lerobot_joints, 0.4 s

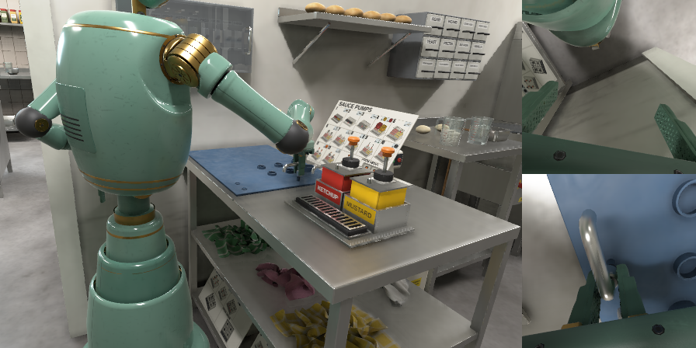R joints 44 42 -44 95 91 -118 95, 485 -290 888, 7 -3 -100, 34 94 0, 19. L joints -50 -6 7 124 25 -80 45, 70 263 711, 1 2 -100, -53 85 1, 110. Torso joints 372. Base. Camera -521 -974 1271, 72 62 -32, 66 -75 5
{"right_j1.pos": 44.2, "right_j2.pos": 41.7, "right_j3.pos": -44.3, "right_j4.pos": 95.2, "right_j5.pos": 90.9, "right_j6.pos": -117.9, "right_j7.pos": 95.0, "right_grip.pos": 17, "left_j1.pos": -49.9, "left_j2.pos": -6.0, "left_j3.pos": 7.3, "left_j4.pos": 124.0, "left_j5.pos": 24.7, "left_j6.pos": -80.2, "left_j7.pos": 44.9, "left_grip.pos": 100, "t1.pos": 372.1, "forward.pos": 0.0, "left.pos": 0.0, "turn_left.pos": 0.0}

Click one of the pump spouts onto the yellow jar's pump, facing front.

{"right_j1.pos": 44.8, "right_j2.pos": 56.5, "right_j3.pos": -41.2, "right_j4.pos": 108.6, "right_j5.pos": 105.9, "right_j6.pos": -122.6, "right_j7.pos": 100.1, "right_grip.pos": 0, "left_j1.pos": -50.0, "left_j2.pos": -6.0, "left_j3.pos": 7.3, "left_j4.pos": 124.0, "left_j5.pos": 24.7, "left_j6.pos": -80.2, "left_j7.pos": 44.9, "left_grip.pos": 100, "t1.pos": 372.0, "forward.pos": 0.0, "left.pos": 0.0, "turn_left.pos": 0.0}
